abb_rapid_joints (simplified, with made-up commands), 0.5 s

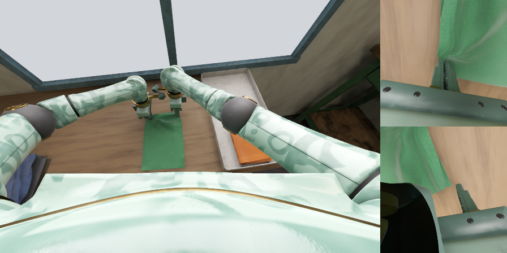R joints 57 -18 -59 32 67 -96 -20, 488 61 813, -4 0 -100, 100 5 -4, 50. L joints 56 33 -80 81 85 -88 -11, 462 198 794, -1 0 -100, -100 -6 1, 3. Torso joints 388. Base. Head 0 64. Camera 111 0 1403, 44 0 -90, 0 -100 0
T_ROB_R: MoveAbsJ [56.7,-17.9,-59.0,31.7,66.9,-95.9,-19.6], v10, fine, tool0;
T_ROB_R: g_MoveTo 49.6;
T_ROB_L: MoveAbsJ [55.8,33.4,-80.1,81.4,85.4,-87.8,-11.2], v10, fine, tool0;
T_ROB_L: g_MoveTo 3.5;
Set_torso [388.1];
Set_base [0.0,0.0,0.0];
Set_head [-0.1,64.1];

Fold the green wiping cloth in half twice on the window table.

T_ROB_R: MoveAbsJ [59.7,-25.1,-59.8,16.5,65.4,-87.7,-29.8], v150, fine, tool0;
T_ROB_R: g_MoveTo 56.6;
T_ROB_L: MoveAbsJ [55.5,33.4,-80.2,81.0,85.2,-87.5,-11.6], v10, fine, tool0;
T_ROB_L: g_MoveTo 0.0;
Set_base [0.0,-0.2,0.0];
